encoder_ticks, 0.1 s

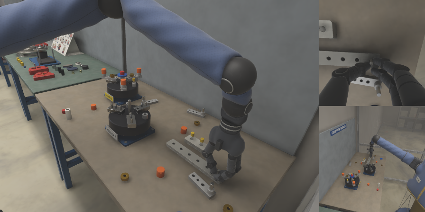R joints 117 37 102 81 65 25 -93, 387 -1016 37, 1 0 -100, -47 -88 -1, 2, tips 0 -14 176, 15 11 178, -15 8 178. Torso joints 573. Base. Camera -135 -968 540, 83 27 -48, 34 -94 5
3378,2473,3209,2964,2783,2331,985,2,0,-14,176,15,11,178,-15,8,178,573,0,0,2048

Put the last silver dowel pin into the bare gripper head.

3377,2474,3209,2964,2784,2332,985,0,0,-10,175,15,7,177,-15,7,177,573,0,0,2048
